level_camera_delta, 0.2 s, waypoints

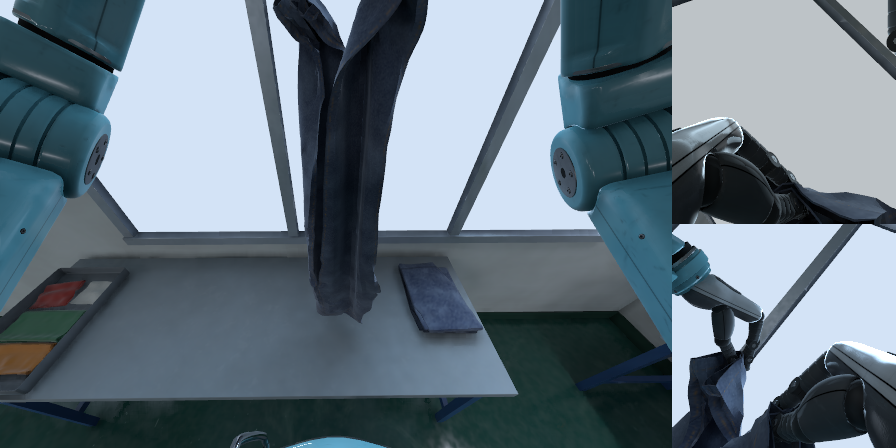R 54 -67 446, -34 77 55, -29 -64 71, 0, tips 14 40 126, 22 50 126, 6 51 127. L -60 -66 543, 35 72 60, -30 69 -66, 0, tips 17 -39 125, 22 -53 126, 6 -47 126. Base. Head 0 40. Camera 1018, 0 64 77, 100 0 0

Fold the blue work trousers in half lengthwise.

R500496498500500500500t505537484i496478489m499488493 L499497499501500500500t502468485i497522489m499510494 B500500500 E503500
